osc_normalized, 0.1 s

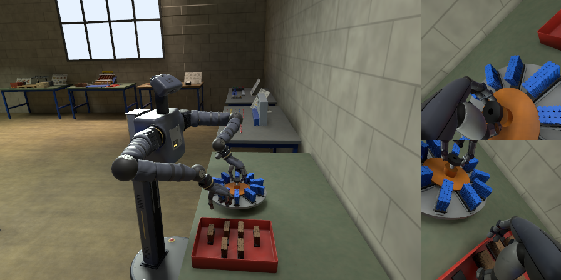R 440 -239 939, 0 0 -100, 79 61 0, 59, tips 15 10 124, 24 83 125, 6 83 125, -10 40 66, -22 39 59. L 459 38 937, 0 0 -100, -100 -7 0, 34, tips 12 -22 124, 23 -70 125, 6 -72 125, -10 -43 56, -22 -42 51. Base. Camera 761 -1270 1645, -31 89 -33, 95 32 -3

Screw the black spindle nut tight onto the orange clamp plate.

[0.000, 0.000, 0.000, 0.000, 0.000, 0.000, -0.22, 0.000, 0.000, 0.000, 0.000, 0.000, 0.000, 0.000, 0.000, 0.000, 0.000, 0.000, 0.000, 0.000, 0.000, 0.000, -0.003, -0.001, -0.017, 0.000, 0.000, 0.000, 0.60, 0.000, 0.000, 0.000, 0.000, 0.000, 0.000, 0.000, 0.000, 0.000, 0.000, 0.000, 0.000, 0.000, 0.000, 0.000, 0.000, 0.000, 0.000]
